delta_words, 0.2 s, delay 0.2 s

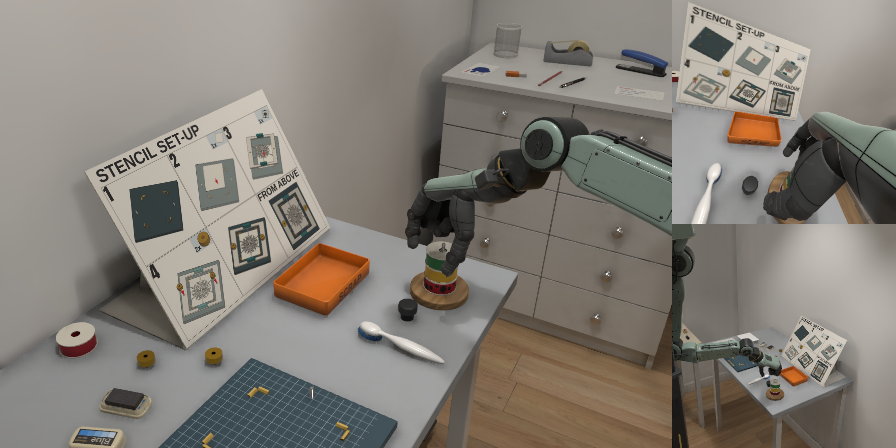R 149 547 855, -25 96 -12, -54 -4 84, 42, tips 20 15 149, 20 98 150, 8 53 90, -13 49 79. Camera 658, 0 50 86, 100 0 0

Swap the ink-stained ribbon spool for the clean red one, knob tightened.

R right 37 up 5 away 28 tipnear 9 cw 9 tipleft 16 open 8t500494500i500506500m500500500r500500500
